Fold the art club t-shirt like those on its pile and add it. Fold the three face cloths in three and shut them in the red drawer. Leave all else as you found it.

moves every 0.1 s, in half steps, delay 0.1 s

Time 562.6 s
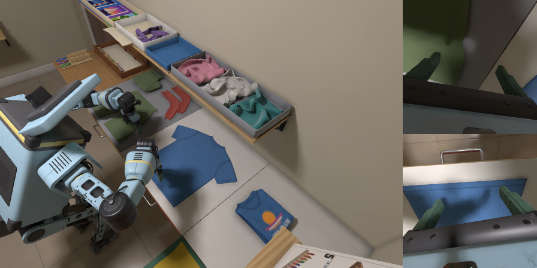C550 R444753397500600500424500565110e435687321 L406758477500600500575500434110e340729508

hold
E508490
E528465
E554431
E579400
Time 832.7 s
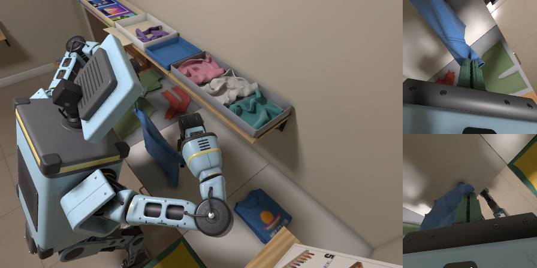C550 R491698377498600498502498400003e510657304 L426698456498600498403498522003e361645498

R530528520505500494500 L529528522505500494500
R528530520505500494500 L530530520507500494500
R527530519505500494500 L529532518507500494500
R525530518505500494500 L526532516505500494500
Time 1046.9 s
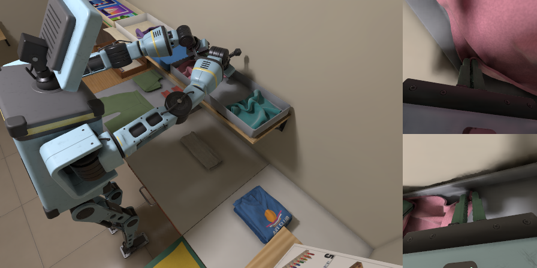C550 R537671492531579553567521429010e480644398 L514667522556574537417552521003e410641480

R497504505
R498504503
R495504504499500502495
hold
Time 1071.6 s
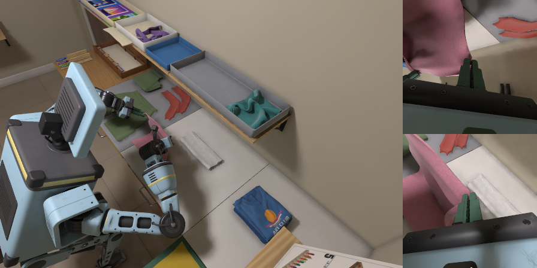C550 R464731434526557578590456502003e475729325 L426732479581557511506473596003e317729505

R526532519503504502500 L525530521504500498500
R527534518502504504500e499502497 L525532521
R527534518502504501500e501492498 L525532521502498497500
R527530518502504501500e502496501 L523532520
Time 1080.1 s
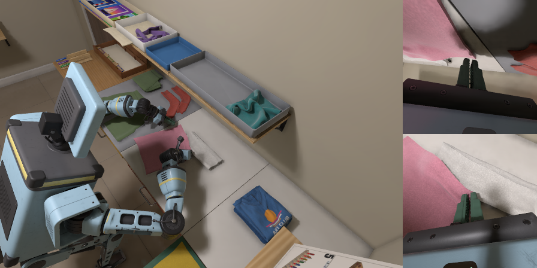C550 R490761438543564564590470470006e474733326 L464762492577564499501500600004e346738496

L500500500499500502500
R499500502500500500513 L502500501499500502506
L500498500
R500500500500500500504 L499498502500500500504
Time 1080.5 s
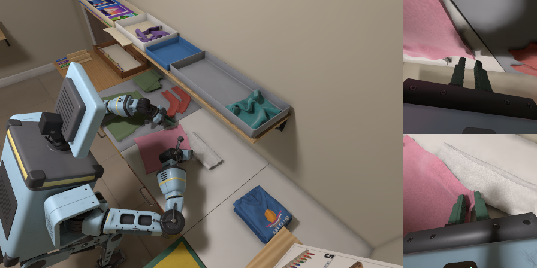C550 R490761438543564563590470470019e474733327 L464762492577564499501501600019e346737496

R501498498501502503500 L496494502498498499500
R501494496504506505500 L496490502496496499500
R498486492506508506500 L492488502494496501500
R498482489504508508510 L488482504496496499510
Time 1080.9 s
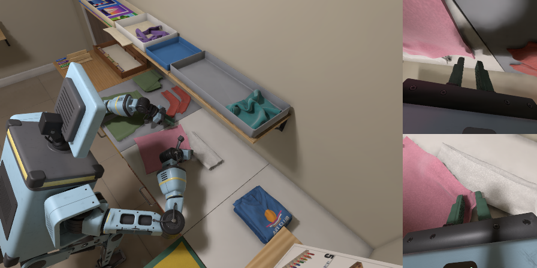C550 R490760438543565563590472468023e474733326 L464761492577564499500503600023e345737497

R497478486504508508500 L483480503496496499500
R495480485504506508500 L483480503494496501500
R497488491502504504500
L497496501
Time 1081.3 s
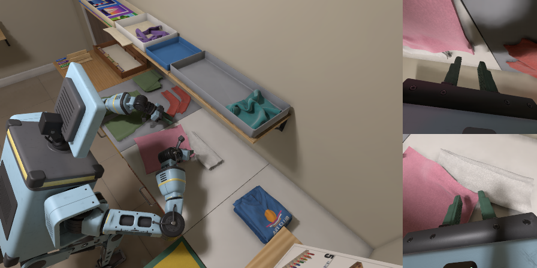C550 R489756435542565563590478462033e474732324 L461757493577564498497506600033e343736498

R500500500 L500502500500500500500
L500500500
L498498499
R496494495502502504500 L493492500497498501500
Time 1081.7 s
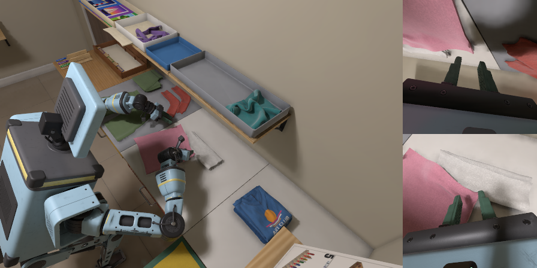C550 R489756434543565563590479461033e474732324 L460756493577564499496507600033e342736498

R492486490504508508500 L488486500494494501500
R487486487505514515500 L482484498488490504500
R484490487505520522500 L481488497483486508500
R483492489504522527500 L479490496481482511500
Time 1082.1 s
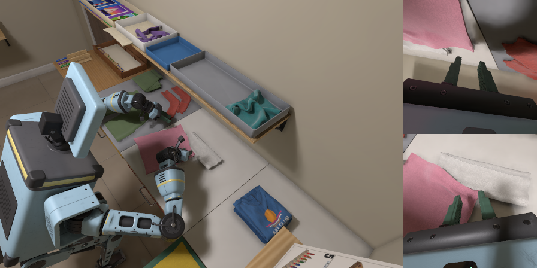C550 R487754432542566562588485456033e474732323 L458754493576565499492511599033e341735499

R480492487504522527500 L477490495480480513500
R477490485504522527500 L472490491480480513500
R474492485502522526500 L472490489480482513500
R473492487502522526500 L471490486480482513500
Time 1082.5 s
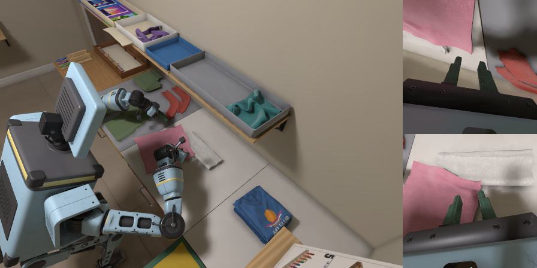C550 R483752429539572558581504441033e474732324 L453752491570571499476525594033e340733500

R471492486504524527500 L471488486478482512500
R472492484504524527500 L469490485479482510500
R469492485504522527500 L468490484480482513500
R468492486504522527500 L468492484480482513500
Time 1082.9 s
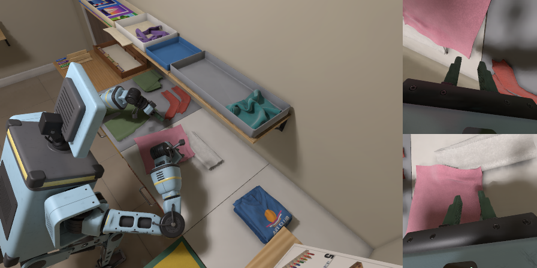C550 R477750426534578553567520428033e474732325 L446750488564577496461537585033e338732501

R469494485502522526500 L471492483480482513500
R468494484502522526500 L471496483480482513500
R467496485504522527500 L471496483481482511500
R468498486504524527500 L469496482479482510500
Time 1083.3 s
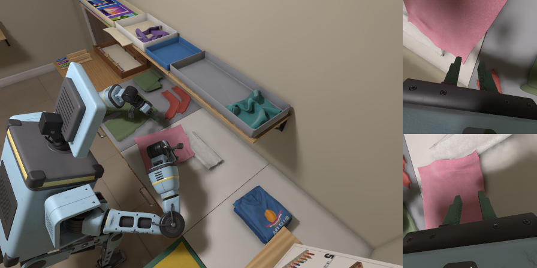C550 R470748423527582550549534419033e474733326 L439748485557582492447544572033e337731502

R468500486502522526500 L472496481478482512500
R469500489502522526500 L474496481480482513500
R471500490504524527500 L477498480480482513500
R473500490501526524500 L476500482481480514500
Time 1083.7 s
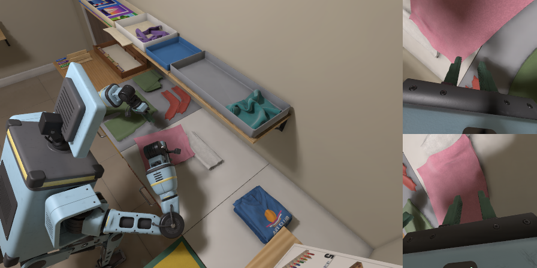C550 R462748420518585549523545414033e473735327 L433747480551585486432549554033e335731502

R474502488497528522500 L478502483486478515500
R474504488497528519500 L480504482488476514500
R476506489495530518500 L480506482489476517500
R476506489494530520500 L480506482489478517500e503490502
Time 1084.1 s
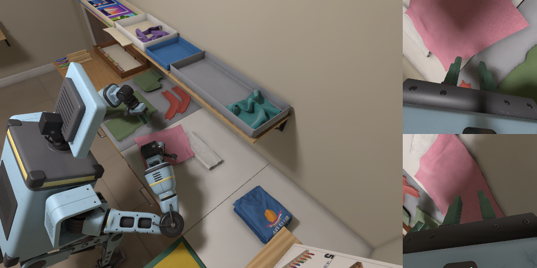C550 R457748417514588545500546411033e473736328 L428747477545588485421548538033e335731502

R475506491494528520500e503492509 L479504484488478514500
R475508491494530520500e505482503 L479506484487476516500
R473506490494530520500e503488507 L479508484489476517500
R473508490494530520500e503490507 L480512482489478517500
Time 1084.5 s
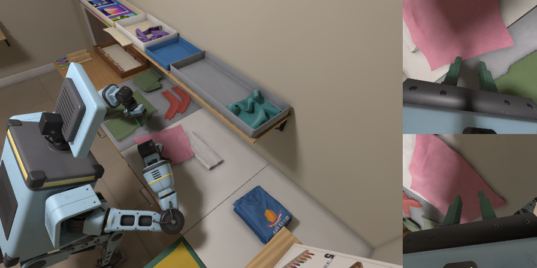C550 R451750415510592538470539413033e473735331 L423749473537592484409539517033e336729502

R474512492496530521500e504488501 L479512481487478516500
R474512492496530521500e502494501 L479512484488476514500
R475512491494530520500 L479514484488476514500
R474514492495528518500 L480516482489476517500
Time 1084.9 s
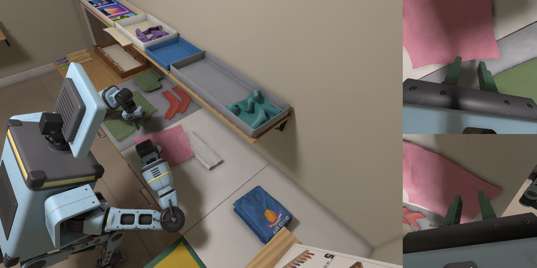C550 R446752413504594534449531420033e474733332 L419751470530594482405530499033e336730502

R476516493495528518500 L482516483489478517500
R477516495495528518500 L485516483488478514500
R479516496495526518500 L484516485490480512500
R479516496496524517500 L485514486491482513500
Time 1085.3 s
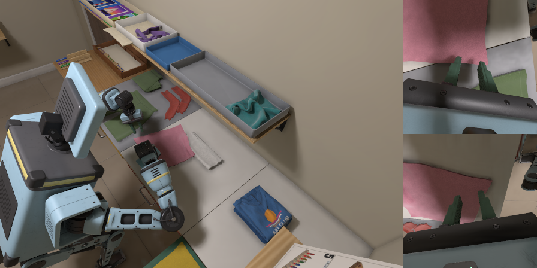C550 R441755412498595530429519432033e473736333 L415755466522595479404518480033e336732502

R482514495497522515500 L487514487491482513500
R483512496497520515500 L489512488491484511500
R483512496497518512500 L488512490492486509500
R487510498498516511500 L491510492494488508500
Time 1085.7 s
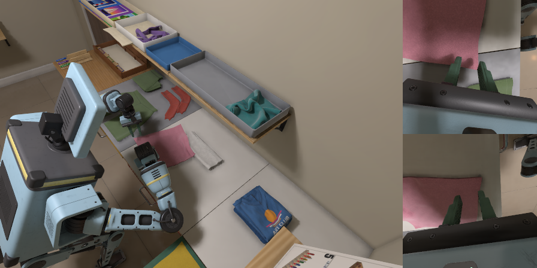C550 R437758411491595528417508445033e471740333 L412758463517595475406508467033e336734501

R488510500498514511500 L491508492496488507500
R489508498497512508500 L493508493496490507500
R491506499498510506500 L494508494497492505500
R496504499 L498504496498496503500
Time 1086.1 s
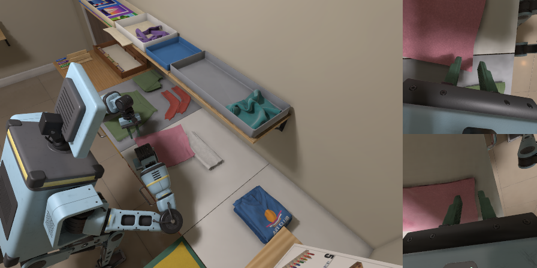C550 R434761410487595528411501455033e471742333 L410760461514595473409501458033e335735501

hold
L500500500
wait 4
L499500502
hold
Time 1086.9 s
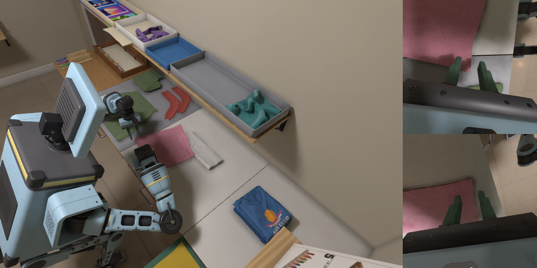C550 R433761410487595528410500457033e470743332 L410760461513595472410500457033e335736501

hold
hold
R499512502 L502514501
R501524503 L506528502
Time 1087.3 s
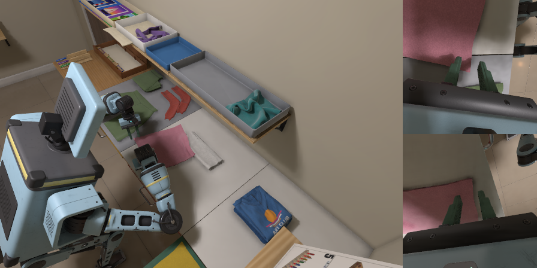C550 R433761410487595528410500457033e470743332 L410760461513595472410500457033e335736501

R501530503 L508534503500502500500
R501526503 L508532503501502498500
R501516503 L503518502
L502506501
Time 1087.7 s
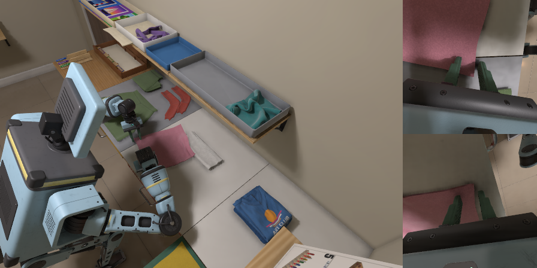C550 R433767411487595528410500457033e469745331 L411767461513595472409500458033e335739500

hold
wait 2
R500502500 L500502500
R499504502 L501504498
R499506502 L501506498
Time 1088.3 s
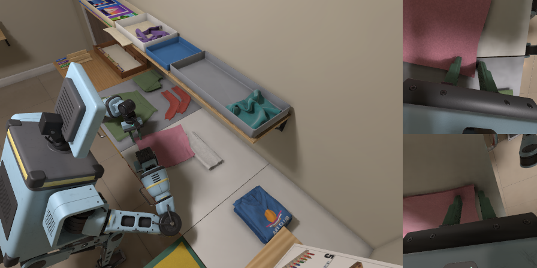C550 R433767411487595528410500457033e469746331 L412768462513595472409500458033e335739500

R499506502 L501508498
R499506502 L499508497
R499506502
hold
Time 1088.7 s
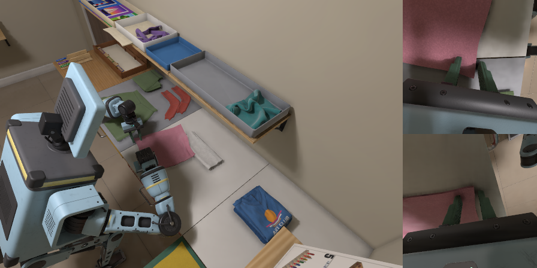C550 R433768411487595528410500457033e469746331 L412768461514595473409501457033e334740500

hold
R502504501500500500495 L500508500499500502494
R503504502 L503508499
R503506502499500502494 L504506501499500502493
R505506503 L504506501
